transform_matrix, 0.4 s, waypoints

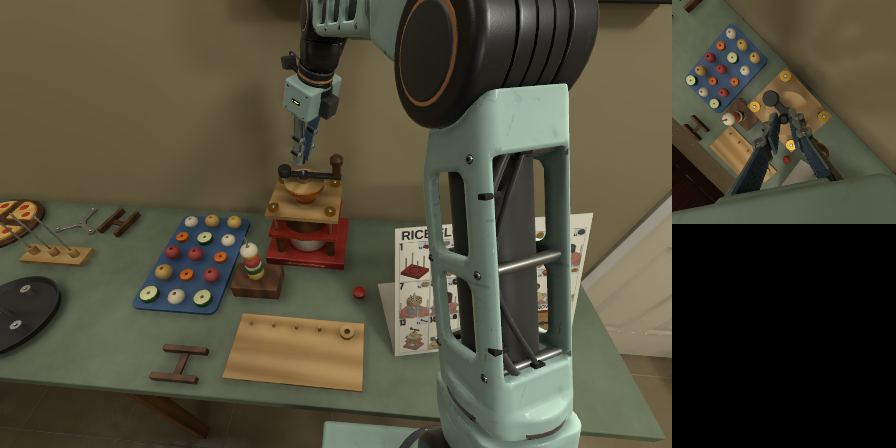R 586 260 320, 13 23 -96, 86 -51 0, 17. Base. Head 4 46. Camera 1 141 707, 69 5 -72, 7 -100 0
matrix: 0.495 0.859 0.131 0.586 0.828 -0.512 0.227 0.260 0.262 -0.004 -0.965 0.320; gripper: 0.017
base: 0.000 0.000 0.000
head: 0.071 0.804

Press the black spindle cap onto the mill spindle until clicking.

matrix: 0.504 0.852 0.144 0.589 0.821 -0.524 0.225 0.258 0.267 0.005 -0.964 0.319; gripper: 0.007
